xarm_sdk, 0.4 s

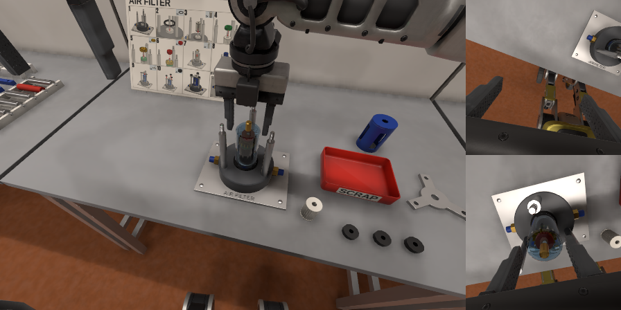R 415 3 161, 0 0 -100, -14 -99 0, 60. L 331 230 314, 0 0 -100, 0 -100 0, 110. Base. Head 5 50. Camera 117 7 424, 64 6 -77, 9 -100 0
right.set_servo_cartesian([415.2, 2.5, 160.9, -179.9, 0.0, -8.2])
right.set_gripper_position(461)
left.set_servo_cartesian([331.3, 229.5, 313.9, 179.9, 0.0, 0.0])
left.set_gripper_position(850)
base.move(0.0, 0.0, 0.0)
head.move(4.9, 50.0)

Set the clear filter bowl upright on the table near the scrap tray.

right.set_servo_cartesian([415.5, 1.7, 140.8, -179.9, 0.0, -8.3])
left.set_servo_cartesian([331.4, 229.5, 313.9, 179.9, 0.0, 0.0])
head.move(4.9, 49.9)
